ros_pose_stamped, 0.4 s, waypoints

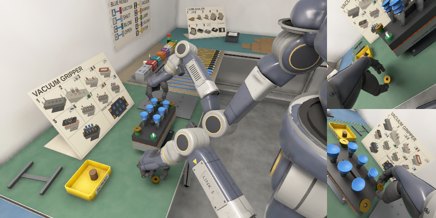R 513 -274 937, -1 0 -100, 91 41 0, 18, tips 14 28 124, 24 60 125, 7 62 126, -9 40 60, -21 39 55. L 390 13 843, 0 0 -100, -100 0 0, 36, tips 16 -21 124, 24 -72 126, 6 -73 125, -10 -40 66, -21 -39 60. Base. Camera 194 401 1411, 32 -75 -57, -92 -40 0
right_pose: {position: {x: 0.5127, y: -0.2743, z: 0.9372}, orientation: {x: -0.545, y: -0.838, z: 0.001, w: 0.003}}
right_gripper: {position: 0.0182}
right_thumb: {thumb_x: 0.0141, thumb_y: 0.0275, thumb_z: 0.1243}
right_index: {index_x: 0.0244, index_y: 0.0600, index_z: 0.1251}
right_middle: {middle_x: 0.0069, middle_y: 0.0616, middle_z: 0.1260}
right_ring: {ring_x: -0.0095, ring_y: 0.0405, ring_z: 0.0604}
right_little: {little_x: -0.0208, little_y: 0.0394, little_z: 0.0545}
left_pose: {position: {x: 0.3896, y: 0.0133, z: 0.8432}, orientation: {x: 0.708, y: -0.707, z: 0.000, w: 0.001}}
left_gripper: {position: 0.0363}
left_thumb: {thumb_x: 0.0156, thumb_y: -0.0215, thumb_z: 0.1243}
left_index: {index_x: 0.0243, index_y: -0.0723, index_z: 0.1256}
left_middle: {middle_x: 0.0065, middle_y: -0.0731, middle_z: 0.1248}
left_ring: {ring_x: -0.0097, ring_y: -0.0398, ring_z: 0.0660}
left_little: {little_x: -0.0215, little_y: -0.0393, little_z: 0.0595}
base: {forward: 0.0000, left: 0.0000, turn_left: 0.000}

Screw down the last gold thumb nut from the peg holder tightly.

right_pose: {position: {x: 0.5118, y: -0.2736, z: 0.9366}, orientation: {x: -0.840, y: -0.542, z: 0.000, w: 0.002}}
right_gripper: {position: 0.0028}
right_thumb: {thumb_x: 0.0168, thumb_y: 0.0486, thumb_z: 0.1183}
right_index: {index_x: 0.0224, index_y: 0.0510, index_z: 0.1221}
right_middle: {middle_x: 0.0059, middle_y: 0.0486, middle_z: 0.1210}
right_ring: {ring_x: -0.0097, ring_y: 0.0414, ring_z: 0.0568}
right_little: {little_x: -0.0209, little_y: 0.0405, little_z: 0.0518}
left_pose: {position: {x: 0.3895, y: 0.0133, z: 0.8433}, orientation: {x: 0.708, y: -0.707, z: 0.000, w: 0.001}}
left_gripper: {position: 0.0366}
left_thumb: {thumb_x: 0.0154, thumb_y: -0.0216, thumb_z: 0.1244}
left_index: {index_x: 0.0242, index_y: -0.0722, index_z: 0.1256}
left_middle: {middle_x: 0.0065, middle_y: -0.0730, middle_z: 0.1248}
left_ring: {ring_x: -0.0097, ring_y: -0.0398, ring_z: 0.0657}
left_little: {little_x: -0.0213, little_y: -0.0393, little_z: 0.0596}
